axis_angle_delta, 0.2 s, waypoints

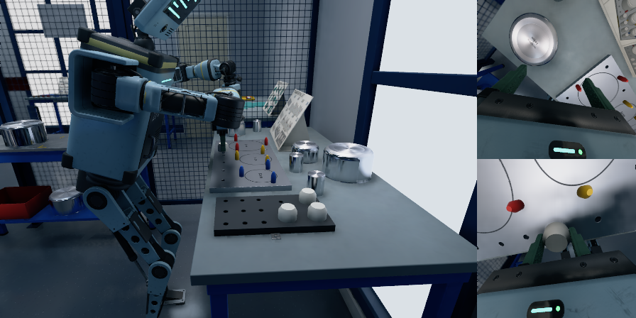R 347 94 62, 1 0 -100, -1 -100 0, 48. L 410 465 188, 14 10 -99, 57 -82 0, 110. Base. Camera 361 -1017 406, 4 94 -34, 100 -5 -1

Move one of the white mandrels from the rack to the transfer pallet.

right position: 0.0 0.0 -1.2; rotation: 0.21 -0.95 -0.23 0.1; gripper: 3.8
left position: 0.0 0.0 0.0
